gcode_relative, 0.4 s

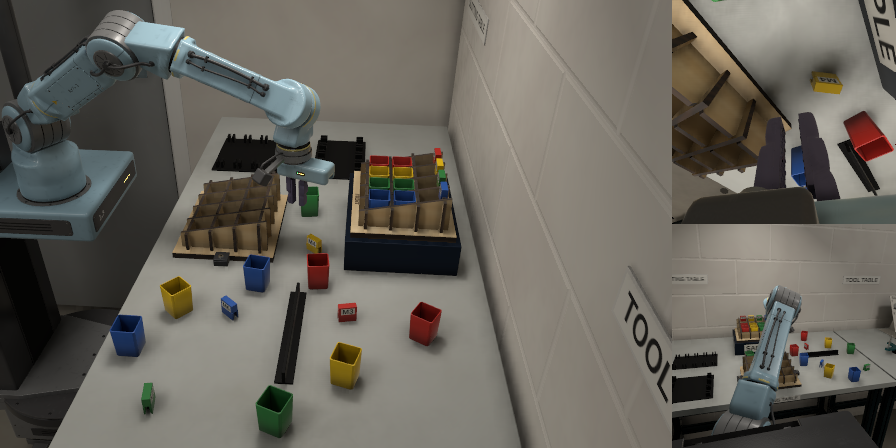R 663 -209 107, 0 0 -100, 93 -36 0, 12. Base. Camera 777 -1244 731, -2 83 -55, 100 4 2

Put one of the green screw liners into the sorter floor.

M100 (base) -0.8 -51.8 0.0
